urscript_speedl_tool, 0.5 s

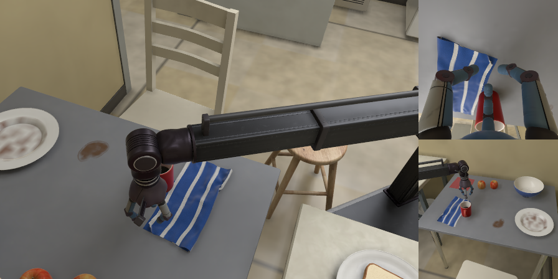R -110 823 496, 0 100 0, -82 -1 57, 41, tips 0 -28 147, 24 14 147, -24 14 146. Camera 897, 4 73 68, 100 -5 0

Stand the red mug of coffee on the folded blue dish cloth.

speedl(in_tool([0.000, 0.001, -0.086, 0.00, 0.00, 0.00]), a=5)
rq_move(183)
set_thumb([0.000, 0.000, 0.000])
set_index([0.000, 0.000, 0.000])
set_middle([0.000, 0.000, 0.000])
